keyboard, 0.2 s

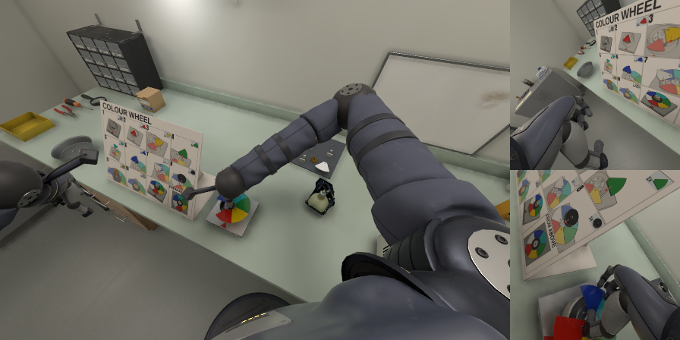R -92 547 338, 2 100 -6, -27 6 96, 29, tips 16 17 107, 16 76 108, 7 45 64, -10 43 57, -22 42 52. L -428 420 246, 0 100 0, 69 0 -72, 30, tips 16 -16 107, 16 -78 107, 6 -43 74, -10 -40 66, -21 -39 60. Head -24 50. Camera 599, 0 77 64, 100 0 0

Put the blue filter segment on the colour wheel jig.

R> f2 x16
